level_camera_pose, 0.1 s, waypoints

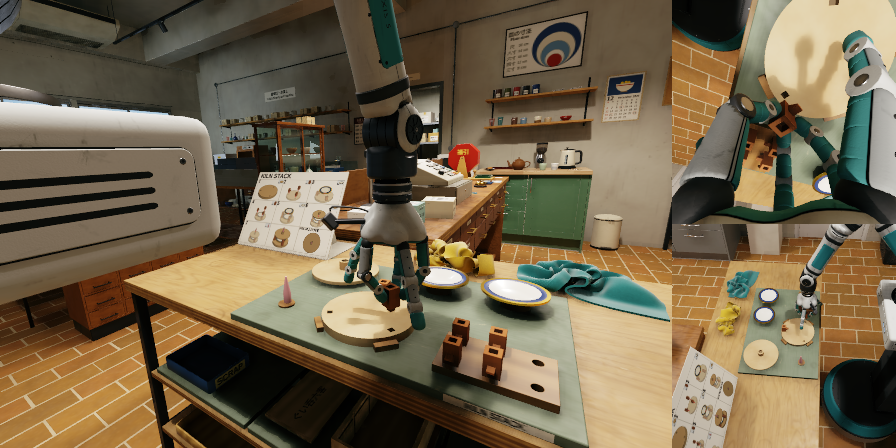R 82 222 471, 0 100 0, 89 0 46, 20, tips 0 -18 146, 90 -29 145, 10 14 146, -11 14 146, -98 -32 141. Base. Camera 325, -1 22 98, 100 4 0
R521556368500600500589500546020t500500500i500500500m500500500r500500500l500500500 B500500500

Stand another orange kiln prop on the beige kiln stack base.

R520560368499600500589500546005t500515491i500499500m496488493r503489494l498500499
